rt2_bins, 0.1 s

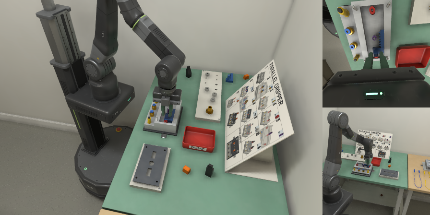R 478 -95 89, 0 0 -100, 97 25 0, 19. Base. Camera 773 -735 774, -33 65 -68, 89 45 -1

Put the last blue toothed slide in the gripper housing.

0 134 144 131 128 128 149 186 128 128 128
